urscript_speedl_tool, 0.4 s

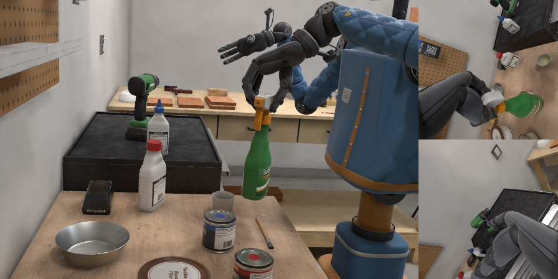R 98 68 1615, -47 18 -86, -75 43 50, 96, tips 17 -13 122, 29 106 124, 6 107 125, -18 107 121. L 126 151 934, -18 89 -41, 91 0 -41, 18, tips 17 -27 124, 25 -62 124, 6 -61 125, -14 -61 120. Camera 479, 2 25 97, 100 -7 0

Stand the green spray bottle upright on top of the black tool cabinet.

speedl(in_tool([0.000, 0.001, -0.001, 0.00, 0.00, 0.00]), a=5) # right
rq_move(0) # right
set_thumb([0.000, 0.000, 0.000]) # right
set_index([0.000, 0.000, 0.000]) # right
set_middle([0.000, 0.000, 0.000]) # right
set_ring([0.000, 0.000, 0.000]) # right
speedl(in_tool([0.140, -0.184, -0.072, 0.26, 0.01, 0.52]), a=5) # left
rq_move(247) # left
set_thumb([0.000, 0.000, 0.000]) # left
set_index([0.000, 0.000, 0.000]) # left
set_middle([0.000, 0.000, 0.000]) # left
set_ring([0.000, 0.000, 0.000]) # left
